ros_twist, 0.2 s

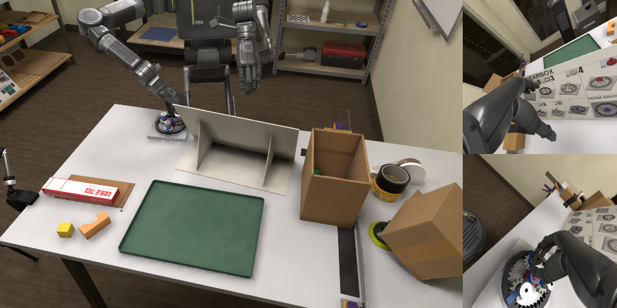R 451 -158 67, 0 -1 -100, 20 98 -1, 28, tips 15 25 124, 23 68 125, 6 68 125, -10 41 65, -21 39 59. L 621 82 306, 0 0 -100, -100 0 0, 96, tips 15 12 123, 21 -106 124, 4 -106 125, -13 -107 122, -28 -104 102. Base. Camera 1589 -76 871, -73 10 -67, 11 99 2

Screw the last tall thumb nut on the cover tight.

right_twist: {linear: {x: 0.000, y: 0.001, z: 0.002}, angular: {x: 0.01, y: -0.01, z: 1.68}}
right_gripper: {position: 0.029}
right_thumb: {thumb_x: 0.000, thumb_y: 0.000, thumb_z: 0.000}
right_index: {index_x: 0.000, index_y: 0.000, index_z: 0.000}
right_middle: {middle_x: 0.000, middle_y: 0.000, middle_z: 0.000}
right_ring: {ring_x: 0.000, ring_y: 0.000, ring_z: 0.000}
right_little: {little_x: 0.000, little_y: 0.000, little_z: 0.000}
left_twist: {linear: {x: -0.002, y: 0.000, z: 0.001}, angular: {x: 0.00, y: 0.00, z: 0.00}}
left_gripper: {position: 0.096}
left_thumb: {thumb_x: 0.000, thumb_y: 0.000, thumb_z: 0.000}
left_index: {index_x: 0.000, index_y: 0.000, index_z: 0.000}
left_middle: {middle_x: 0.000, middle_y: 0.000, middle_z: 0.000}
left_ring: {ring_x: 0.000, ring_y: 0.000, ring_z: 0.000}
left_little: {little_x: 0.000, little_y: 0.000, little_z: 0.000}
cmd_vel: {linear: {x: 0.000, y: 0.000}, angular: {z: 0.00}}
